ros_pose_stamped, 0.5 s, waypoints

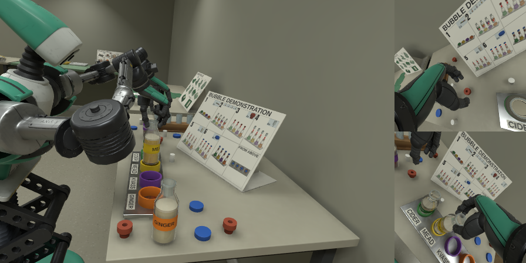R 465 -6 983, 0 0 -100, 94 34 0, 25, tips 15 25 124, 24 65 126, 5 66 125, -10 43 56, -22 42 51. L 506 210 988, 0 0 -100, -90 -43 0, 51, tips 15 -14 124, 24 -79 126, 6 -80 125, -10 -41 65, -21 -40 59. Base. Camera 385 -835 1231, 26 92 -30, 96 -24 12
right_pose: {position: {x: 0.4649, y: -0.0061, z: 0.9834}, orientation: {x: 0.573, y: 0.820, z: 0.001, w: 0.001}}
right_gripper: {position: 0.0250}
right_thumb: {thumb_x: 0.0148, thumb_y: 0.0252, thumb_z: 0.1243}
right_index: {index_x: 0.0242, index_y: 0.0647, index_z: 0.1256}
right_middle: {middle_x: 0.0053, middle_y: 0.0657, middle_z: 0.1253}
right_ring: {ring_x: -0.0100, ring_y: 0.0426, ring_z: 0.0560}
right_little: {little_x: -0.0220, little_y: 0.0422, little_z: 0.0509}
left_pose: {position: {x: 0.5057, y: 0.2097, z: 0.9881}, orientation: {x: 0.844, y: -0.536, z: 0.001, w: 0.001}}
left_gripper: {position: 0.0507}
left_thumb: {thumb_x: 0.0153, thumb_y: -0.0137, thumb_z: 0.1244}
left_index: {index_x: 0.0239, index_y: -0.0790, index_z: 0.1256}
left_middle: {middle_x: 0.0061, middle_y: -0.0798, middle_z: 0.1249}
left_ring: {ring_x: -0.0098, ring_y: -0.0407, ring_z: 0.0654}
left_little: {little_x: -0.0211, little_y: -0.0395, little_z: 0.0593}
base: {forward: 0.0000, left: 0.0000, turn_left: 0.000}

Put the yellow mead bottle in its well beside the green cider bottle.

right_pose: {position: {x: 0.4645, y: -0.0057, z: 0.9536}, orientation: {x: 0.573, y: 0.820, z: 0.001, w: 0.000}}
right_gripper: {position: 0.0103}
right_thumb: {thumb_x: 0.0191, thumb_y: 0.0627, thumb_z: 0.1079}
right_index: {index_x: 0.0207, index_y: 0.0434, index_z: 0.1176}
right_middle: {middle_x: 0.0051, middle_y: 0.0470, middle_z: 0.1170}
right_ring: {ring_x: -0.0101, ring_y: 0.0428, ring_z: 0.0559}
right_little: {little_x: -0.0216, little_y: 0.0422, little_z: 0.0508}
left_pose: {position: {x: 0.5055, y: 0.2097, z: 0.9882}, orientation: {x: 0.844, y: -0.536, z: 0.001, w: 0.001}}
left_gripper: {position: 0.0508}
left_thumb: {thumb_x: 0.0153, thumb_y: -0.0136, thumb_z: 0.1245}
left_index: {index_x: 0.0240, index_y: -0.0796, index_z: 0.1257}
left_ring: {ring_x: -0.0098, ring_y: -0.0408, ring_z: 0.0651}
left_little: {little_x: -0.0213, little_y: -0.0397, little_z: 0.0591}
